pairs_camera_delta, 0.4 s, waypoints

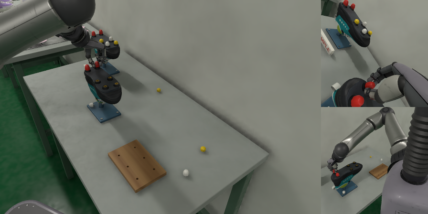R -239 -162 920, -2 79 61, 69 -43 59, 11, tips 13 27 104, 20 50 106, 5 51 106, -8 33 55. Base. Camera 619, 2 -80 -61

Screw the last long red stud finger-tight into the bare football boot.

position x=+0 y=+1 z=+1 rotation rx=-0.8 ry=+34.9 rz=+26.4 grip=-11 thumb thumb_x=+1 thumb_y=+11 thumb_z=-4 index index_x=-1 index_y=-8 index_z=-2 middle middle_x=+0 middle_y=-7 middle_z=-3 ring ring_x=+0 ring_y=+0 ring_z=-4 | base forward=+0 left=+0 turn_left=+0.0
